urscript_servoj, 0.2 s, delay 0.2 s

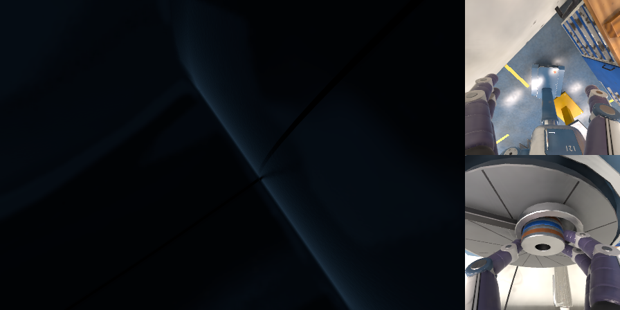R joints 142 57 64 -49 -36 -89, 606 -689 1067, 46 -24 -85, 38 93 -6, 54, tips 0 -36 145, 12 37 146, -12 34 146. L joints 163 -15 70 14 -91 95, 534 109 1338, 0 0 -100, 1 -100 0, 126, tips 0 75 145, 12 -74 147, -12 -74 147. Torso joints 789. Camera 170 -451 1367, 93 3 -35, 3 -100 -1
servoj([2.4858, 0.9929, 1.1246, -0.8513, -0.6336, -1.5600]) # right
rq_move(145) # right
set_thumb([0.000, -0.036, 0.145]) # right
set_index([0.012, 0.037, 0.146]) # right
set_middle([-0.012, 0.034, 0.146]) # right
servoj([2.8492, -0.2556, 1.2303, 0.2436, -1.5908, 1.6633]) # left
rq_move(0) # left
set_thumb([0.000, 0.075, 0.145]) # left
set_index([0.012, -0.074, 0.147]) # left
set_middle([-0.012, -0.074, 0.147]) # left
set_torso([0.789])

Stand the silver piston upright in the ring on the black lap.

servoj([2.4864, 0.9928, 1.1266, -0.8569, -0.6329, -1.5562]) # right
rq_move(116) # right
set_thumb([0.000, -0.044, 0.145]) # right
set_index([0.012, 0.045, 0.146]) # right
set_middle([-0.012, 0.043, 0.146]) # right
servoj([2.8478, -0.2559, 1.2286, 0.2436, -1.5914, 1.6636]) # left
